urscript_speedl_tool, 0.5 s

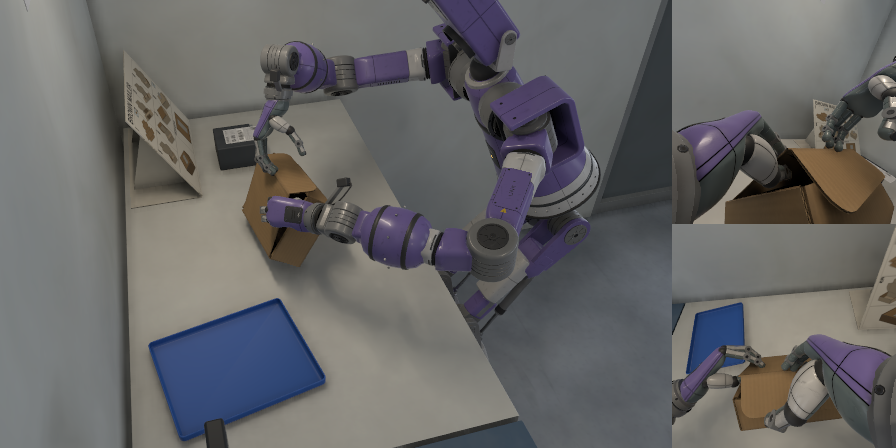R -114 811 1199, 52 70 -50, -82 58 -4, 71, tips 15 5 124, 21 88 125, 4 96 125, -12 92 121. L -132 883 1124, -26 56 79, 96 25 14, 2, tips 10 -35 124, 20 -51 124, 3 -52 123, -12 -52 120. Base. Camera 1063, 0 64 77, 100 0 0

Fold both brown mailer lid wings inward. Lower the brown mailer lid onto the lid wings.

speedl(in_tool([0.014, -0.018, -0.023, 0.00, 0.00, 0.00]), a=5) # right
rq_move(67) # right
set_thumb([0.000, 0.000, 0.000]) # right
set_index([0.000, 0.000, 0.000]) # right
set_middle([0.000, -0.015, 0.002]) # right
set_ring([-0.001, -0.004, 0.000]) # right
speedl(in_tool([0.000, 0.000, 0.000, 0.00, 0.00, 0.00]), a=5) # left
rq_move(255) # left
set_thumb([0.000, 0.000, 0.000]) # left
set_index([0.000, 0.000, 0.000]) # left
set_middle([0.000, 0.000, 0.000]) # left
set_ring([0.000, 0.000, 0.000]) # left
set_base([0.000, 0.000, 0.000])
